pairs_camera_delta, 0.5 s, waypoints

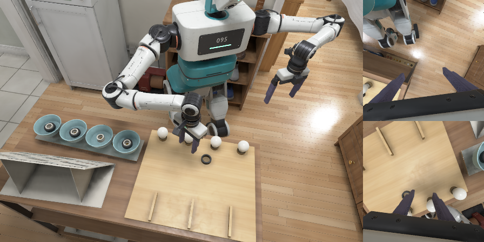R 27 100 960, -4 60 80, -72 -57 40, 60. L 459 -111 1074, -3 61 79, 95 -23 22, 128. Base. Camera 935, 3 -61 -79

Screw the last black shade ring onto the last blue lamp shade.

R: position x=+86 y=+20 z=+4 rotation rx=-0.2 ry=-6.9 rz=-9.7 | L: position x=+0 y=+0 z=+0 rotation rx=+0.0 ry=-0.1 rz=+0.1 | base forward=+0 left=+0 turn_left=+0.0
